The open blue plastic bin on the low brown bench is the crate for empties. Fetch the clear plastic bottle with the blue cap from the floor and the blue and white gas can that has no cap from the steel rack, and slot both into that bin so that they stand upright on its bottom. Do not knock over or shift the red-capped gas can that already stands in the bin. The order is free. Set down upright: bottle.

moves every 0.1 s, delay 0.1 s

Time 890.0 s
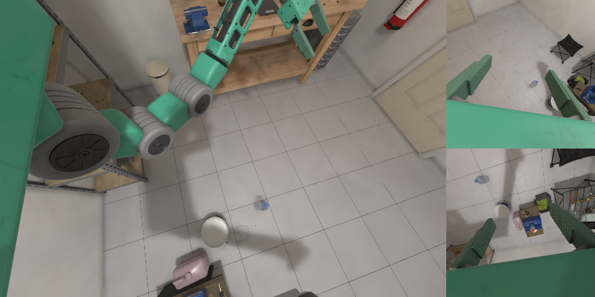C569 R591607135500600500529500404104e506580156 L570573362569560460445507417104e476587327 E573569

hold
E492498
E471492
E440485
E406476
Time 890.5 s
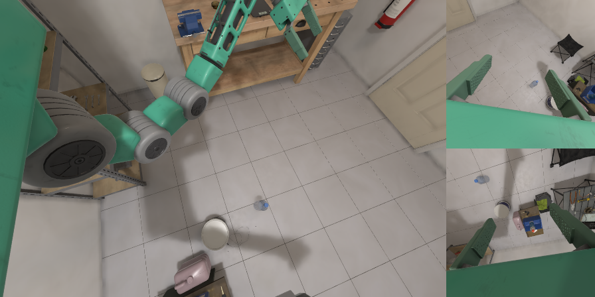C568 R597608140500600500534500406104e511580156 L563573366572560464451507413104e470587325 E570568

E377469
E357463
E347461
E347461
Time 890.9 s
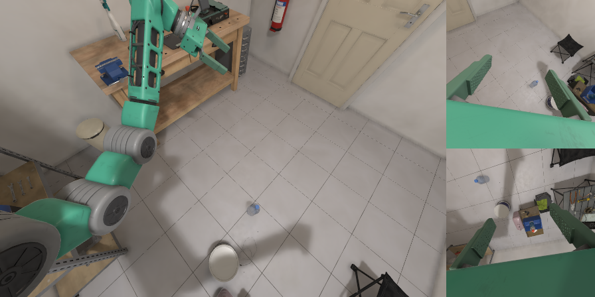C560 R632610198500600500576500435104e549582170 L491575377580560504500507400104e430589297 E541560

E360464
E383470
E414478
E450487
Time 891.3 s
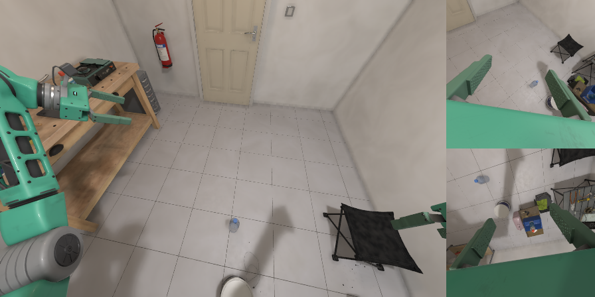C552 R629612274500600500599500488104e576585205 L413578346565560547555507417104e407592245 E507552

hold
hold
hold
hold
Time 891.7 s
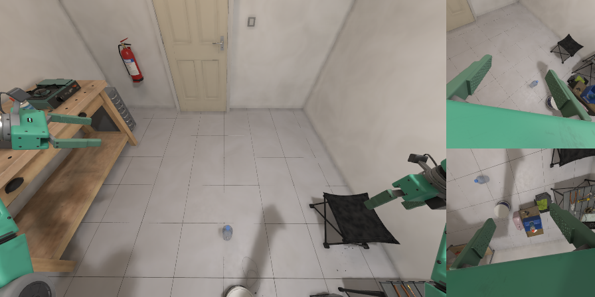C550 R623613289500600500600500500104e579585214 L399579334558560555565507424104e406593233 E500550

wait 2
B501499500
B507494500
B517484500
B527474500
B536466500
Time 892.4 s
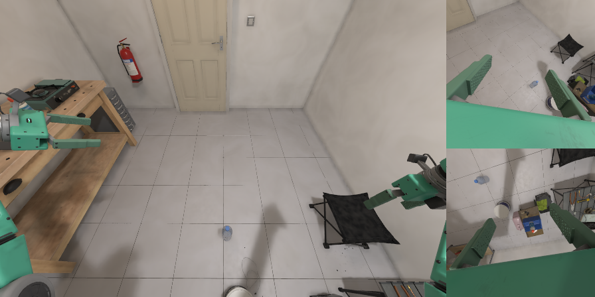C550 R623613289500600500600500500104e579585214 L399579334558560555565507424104e406592234 E500550

B542461500
B543459500
B541461500
B536466500
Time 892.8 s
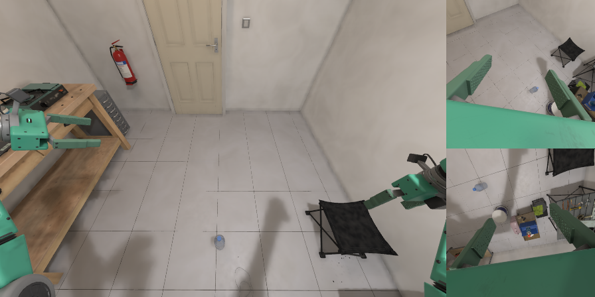C550 R623613289500600500600500500104e578586214 L399578334558560555565507424104e406593233 E500550

B528474500
B518483500
hold
hold
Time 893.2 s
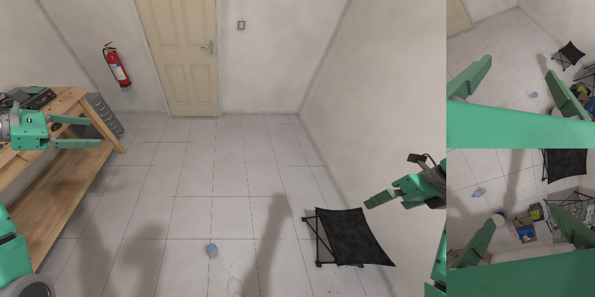C550 R623613290500600500600500500104e578586214 L399579334559560555565507424104e405593233 E500550

hold
hold
hold
hold
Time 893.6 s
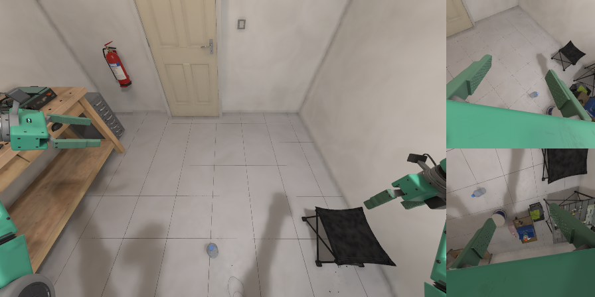C550 R623613289500600500600500500104e579585214 L399579334558560555565507424104e406593233 E500550

hold
L505511496500500500460
L511524491499500500500
L518539485
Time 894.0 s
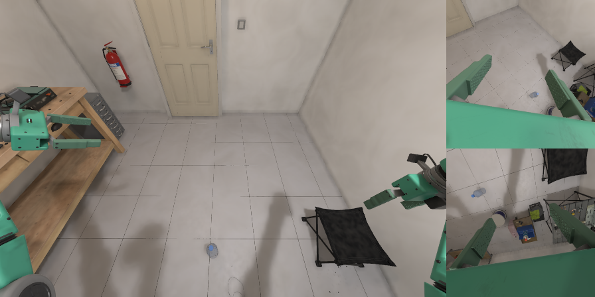C550 R623613289500600500600500500104e579585214 L400579334558560555565507424104e406594233 E500550

L522546483499500501500
L523550481499500501500
L523551481498500500500
L523551481498500500500
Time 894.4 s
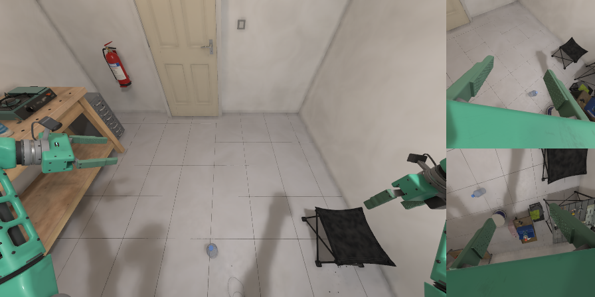C550 R623613289500600500600500500104e578585214 L408596327557561555565507424092e413607224 E500550

L524551481498500500500
L524551481498499501500
Re500499500 L522552481e521528470
L522552481
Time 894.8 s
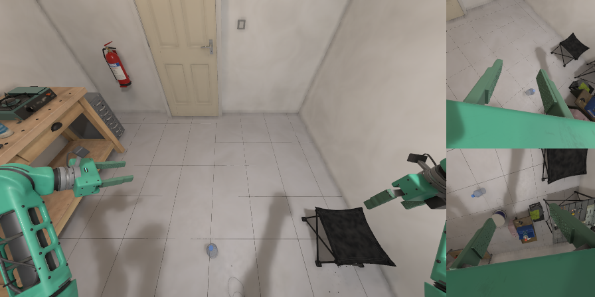C550 R623613289500600500600500500104e578585214 L417616320557563554566505425064e422619212 E500550

L523551481498500500500
L523551482
L522551482
L522552481499500501500
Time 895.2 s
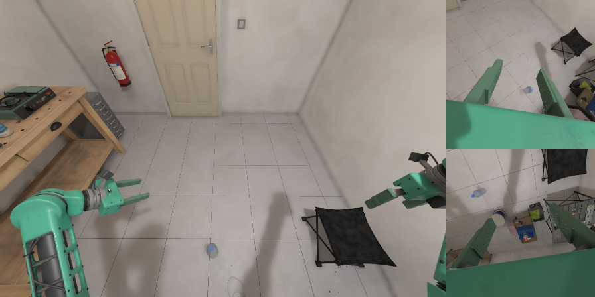C550 R623612289500600500600500500104e578584214 L426636313556564553566504425064e431627200 E500550

L522551481498499501500
L523552482
L522552482
L522552482499500500500
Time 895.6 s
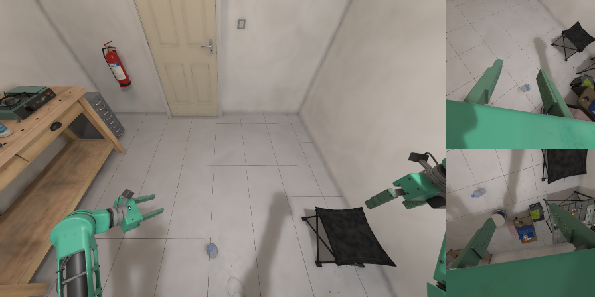C550 R623612289500600500600500500104e578584214 L434656305555566552566503425064e437632187 E500550

L521552482498500501500
L521552482
L521551482499499501500
L522552482499499500500
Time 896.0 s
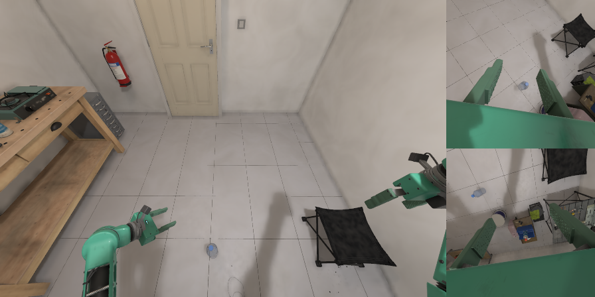C550 R623612289500600500600500500104e578584214 L443677298554567551566502425064e441634178 E500550

L521551483499499500500
L521552483
L521551483499499501500
L521552482
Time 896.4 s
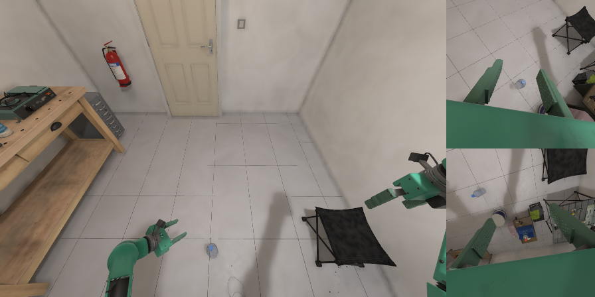C550 R623612289500600500600500500104e578584214 L452698292554568550567501426064e443634171 E500550

L521552482498500501500
L520552482
L520551483499499501500
L520550483499499501500
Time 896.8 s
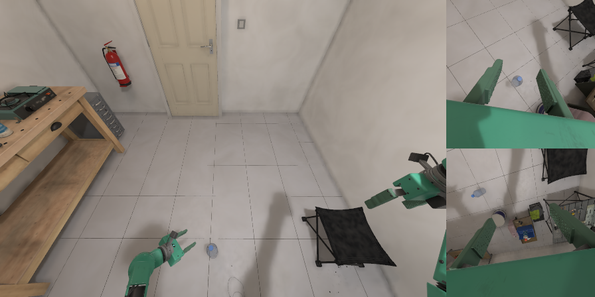C550 R623612289500600500600500500104e578584214 L460718285553569549567501426064e443636169 E500550

L519548484
L515539488
L510528491499499500500
L505515495
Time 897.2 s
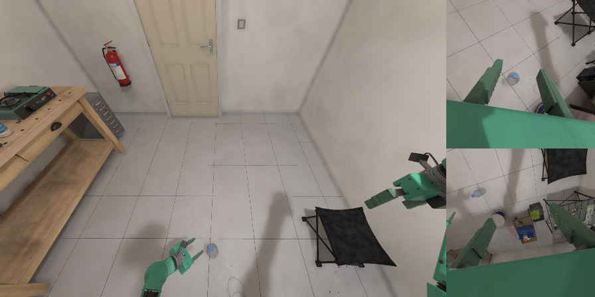C550 R623612289500600500600500500104e578584214 L467737279552570548568500426064e441637172 E500550

L502506497
hold
hold
R500501500 L500500500
R500504500 L500504500
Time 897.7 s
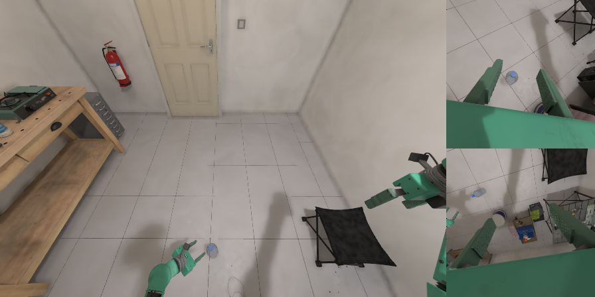C550 R623612289500600500600500500104e578584214 L469741277552571548568500427064e441637173 E500550

R500509500e500510500 L500509500e500508501
R500515500e500516500 L500515500e500515500
R500520500e500521500 L500519500e500522498
R500523500e500524500 L500523499e500525498
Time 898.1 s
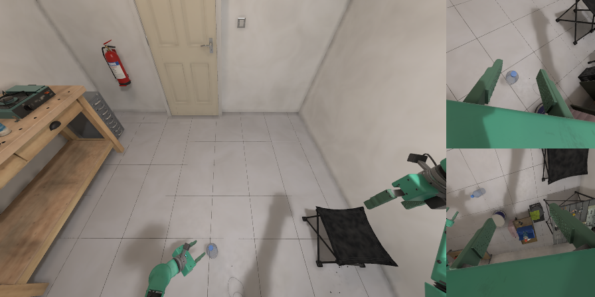C550 R623613289500600500600500500104e578584214 L469742277552571548568500427064e441636173 E500550

R500527500e500527500 L500527500e500527500
R500532500e500531500 L500532500e500527504
R500532500e500530500 L500531501e500526505
R500528500e500527500 L500528500e500526502
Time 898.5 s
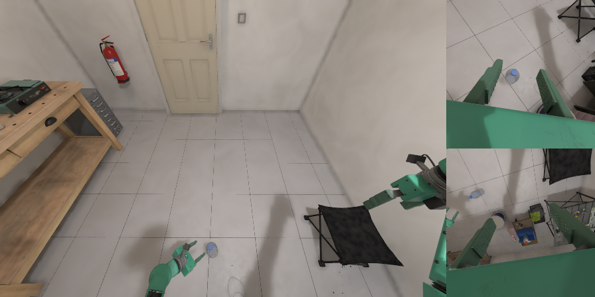C550 R623614289500600500600500500104e578585214 L469743277552571548568500427064e441637173 E500550

R500525500e500525500 L500525500e500525500
R500523500e500524500 L500523500e500524499
R500523500e500524500 L500523500e500524499
R500523500e500524500 L500524500e500524499
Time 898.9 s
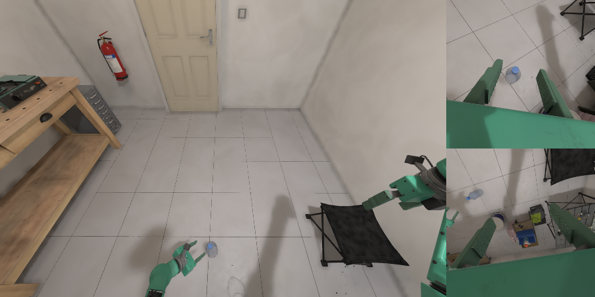C550 R623615289500600500600500500104e578586214 L469743277552571548568500427064e441637174 E500550

R500524500e500524500 L500525500e500525500
R500525500e500524500 L500525500e500525500
R500524500e500524500 L500524500e500525499
R500526500e500526500 L500526500e500525500
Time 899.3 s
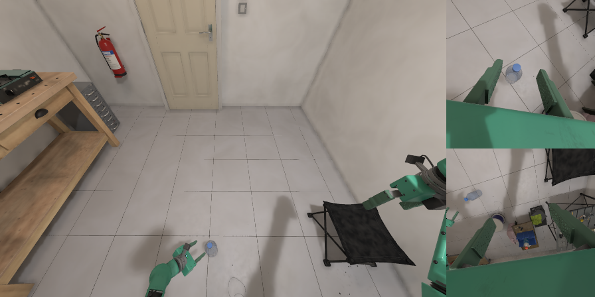C550 R623614289500600500600500500104e578585214 L469743277552571548568500427064e441637174 E500550

R500525500e500526500 L500525499e500525500
R500525500e500525500 L500524500e500524500
R500524500e500524500 L499523500e500524500
R500524500e500524500 L500524500e500524500
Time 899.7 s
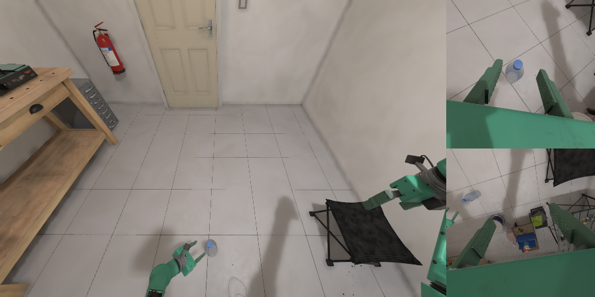C550 R623615289500600500600500500104e578586214 L469743277552571548568500427064e441637174 E500550

R500524500e500524500 L500524500e500524500
R500523500e500523500 L500524500e500524500
R500523500e500523500 L500524500e500524499
R500522500e500523500 L500523500e500524498
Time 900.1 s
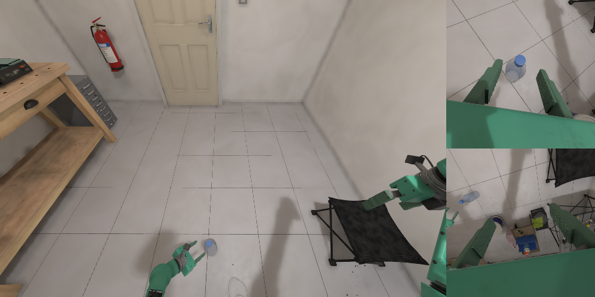C550 R623615289500600500600500500104e578586214 L469743277552571548568500427064e441637174 E500550

R500520500e500521500 L500520500e500524496
R500516500e500516500 L500515500e500521496
R500511500e500511500 L500510500e500514497
L500505500
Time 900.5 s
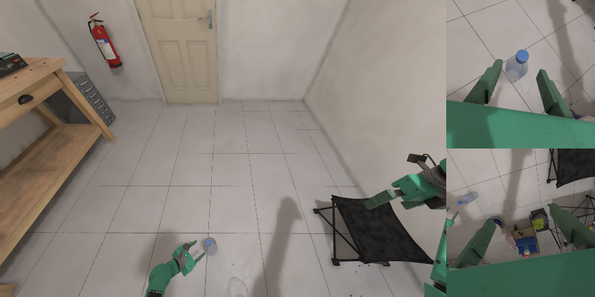C550 R623613289500600500600500500104e578585214 L469741277552571548568500427064e441637173 E500550

hold
hold
L506508505
L512515509
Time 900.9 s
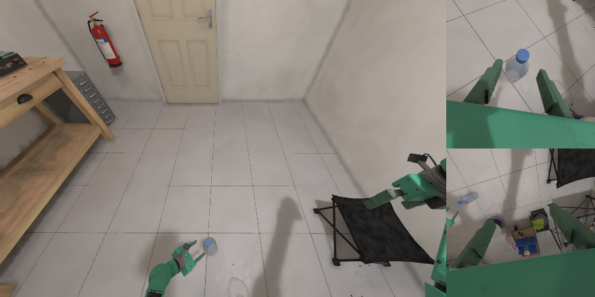C550 R623613289500600500600500500104e578585214 L469742277552571548568500427064e441638173 E500550

L519523516
L523525520
L521524518
L517520514
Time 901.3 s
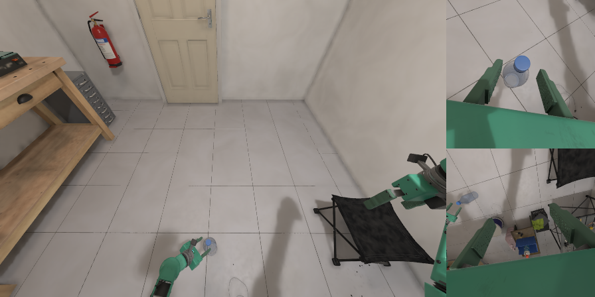C550 R623613289500600500600500500104e578585214 L476751284552571548568500427064e441639184 E500550

L512515509
L508511506
L504506503
hold
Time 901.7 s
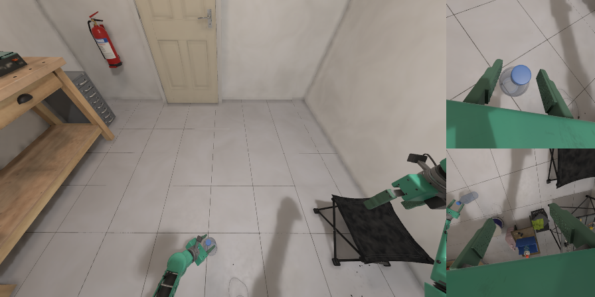C550 R623613289500600500600500500104e578585214 L481756287552571548568500427064e442637198 E500550

L500501500
hold
hold
L500500500501500500460
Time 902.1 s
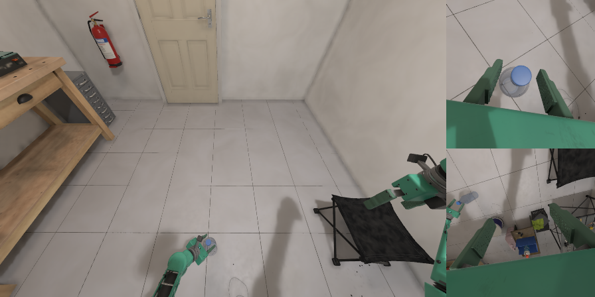C550 R623613289500600500600500500104e579585214 L481756288552571548568500427064e443637199 E500550

L500500500501500500460
L500500499500500500460
hold
hold
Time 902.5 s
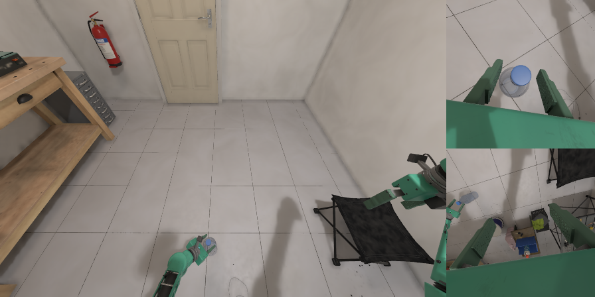C550 R623613289500600500600500500104e578585214 L481756287552571548568500427064e442637199 E500550

L500500501500500500461
hold
hold
hold
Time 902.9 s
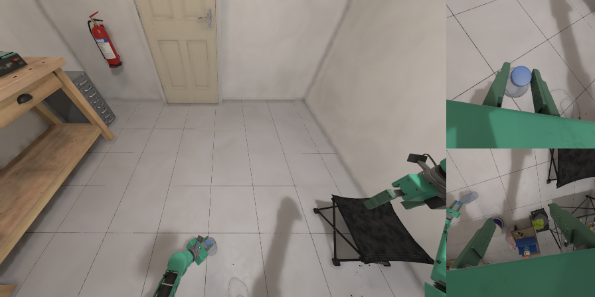C550 R623613289500600500600500500104e578585214 L481756288552571548568500427033e442637199 E500550

hold
hold
hold
L500500500500500500490
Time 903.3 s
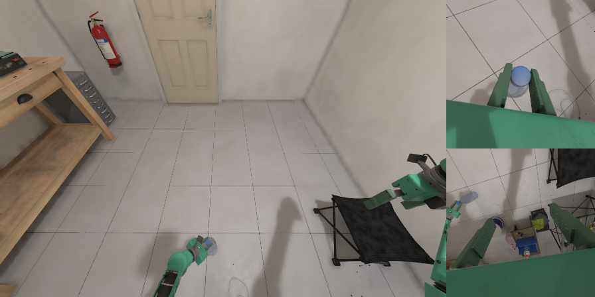C550 R623613289500600500600500500104e578585214 L481756288552571548568500427031e442637199 E500550

hold
hold
L499491500
L498480500
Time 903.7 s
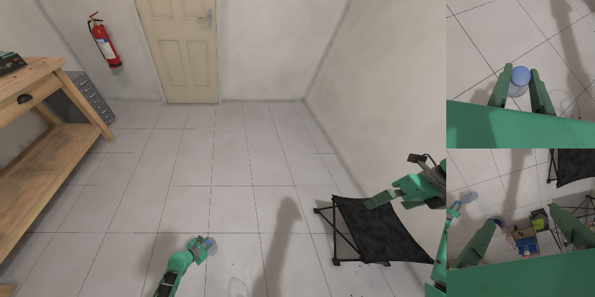C550 R623613289500600500600500500104e578585214 L481756288552571548568500427030e442637199 E500550

L497468499
L496460498
L495451499
L494445500
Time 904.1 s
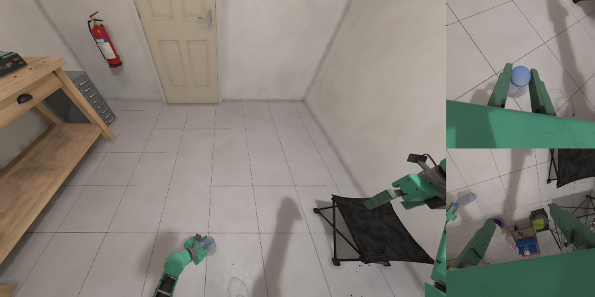C550 R623613289500600500600500500104e579585214 L480743287551571548568500427030e441638186 E500550

L494442500
L493441500500499500500
L492442500
L491442500
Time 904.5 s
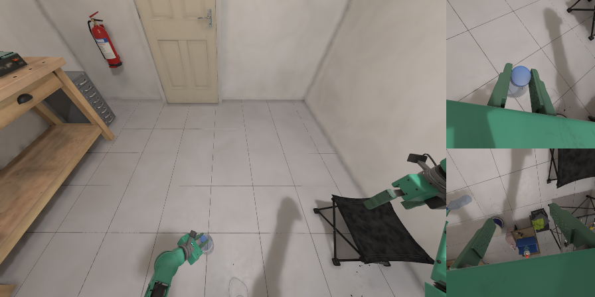C550 R623613289500600500600500500104e579585214 L477720287551571549569501428030e440636171 E500550

L489443499
L487443499
L485443499
L483443499500500499500
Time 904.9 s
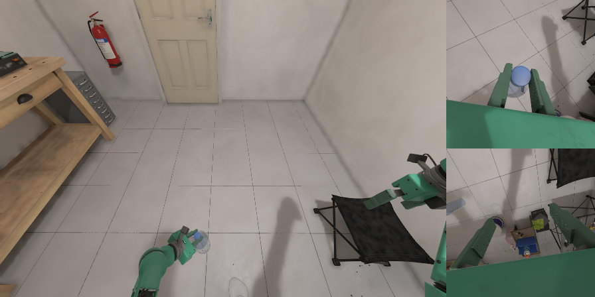C550 R623613289500600500600500500104e579585214 L472698286550571549569501428030e440633163 E500550

L481444498
L480445498e506497496
L478446498500500500500e506498500
L477447498e506499504
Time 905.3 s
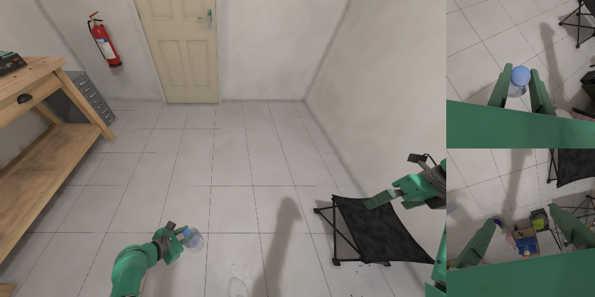C550 R623613289500600500600500500104e579585214 L464675285550571549570500428030e443630160 E500550

L476446498
L476447498
L476447498500500500500
L476446498
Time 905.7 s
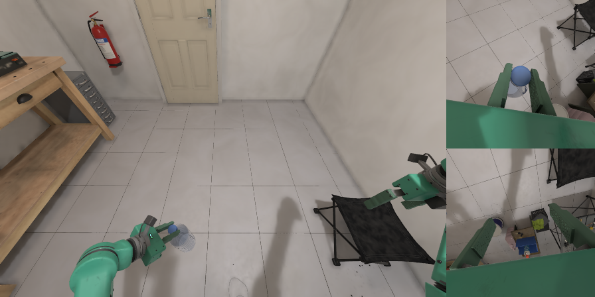C550 R623613289500600500600500500104e579585214 L455654284550571550570500429030e445629162 E500550

L476446498
L476448498
L479455498
L484465499
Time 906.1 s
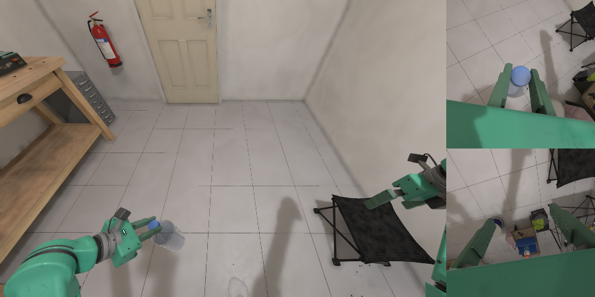C550 R623613289500600500600500500104e579585214 L445634283550571550571501429030e445627169 E500550

L491480500
L497491500500500500500
hold
hold
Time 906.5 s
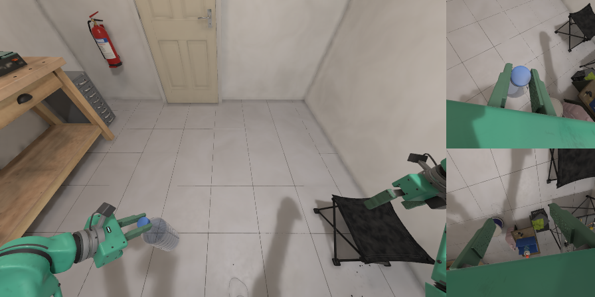C550 R623613289500600500600500500104e579585214 L442626283550571550571500429030e443625174 E500550

hold
hold
B500501501
B500501505
B500502511
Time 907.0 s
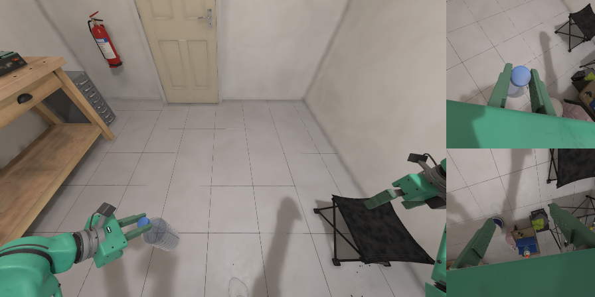C550 R623613289500600500600500500104e579585214 L442626283550571550571500429030e443625174 E500550

B501504518
B501506524
L499500501 B501507530
B501508536
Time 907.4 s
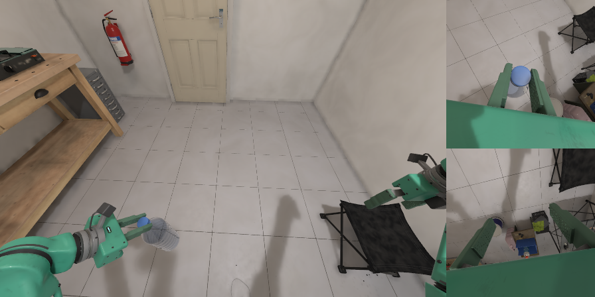C550 R623613289500600500600500500104e579585213 L442626283550571550571500429030e444625174 E500550

B502510542
B502511548
B502512553
B502513557
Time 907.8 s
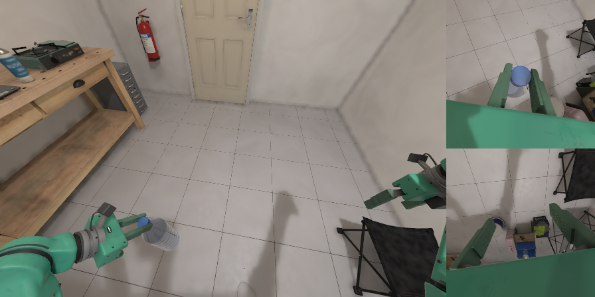C550 R623613289500600500600500500104e580585212 L442627283550571550571500429030e444625175 E500550

B502514563
B503515567
B503516571
B503517574
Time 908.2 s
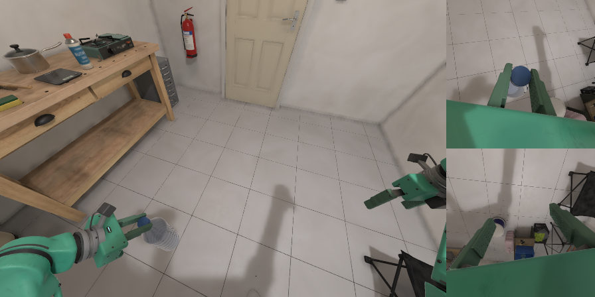C550 R623613289500600500600500500104e580585212 L442627283550571550571500429030e444625175 E500550

B502518578
B502519581
B503519583
B503519585
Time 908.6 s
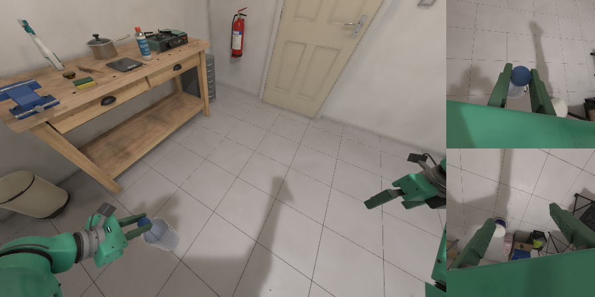C550 R623613289500600500600500500104e581585211 L442627283550571550571500429030e444625175 E500550

B503520586
B503520586
B503520588
B502520588
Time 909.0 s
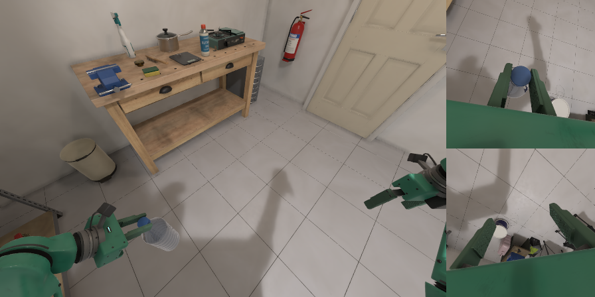C550 R623613289500600500600500500104e581585211 L442626283550571550571500429030e444625175 E500550

B502520586
B503520586
B503519584
B503519583
